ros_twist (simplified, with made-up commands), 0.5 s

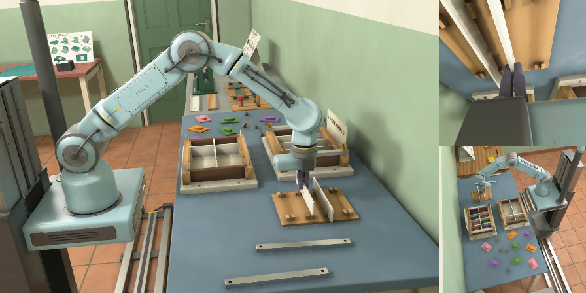R 657 -89 68, 0 0 -100, -100 0 0, 3. Base. Camera 409 -1046 603, 3 92 -39, 100 -6 -7

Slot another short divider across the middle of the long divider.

twist: {linear: {x: -0.081, y: 0.094, z: 0.108}, angular: {x: 0.00, y: 0.00, z: 0.51}}
gripper: {position: 0.000}
cmd_vel: {linear: {x: 0.000, y: 0.000}, angular: {z: 0.000}}
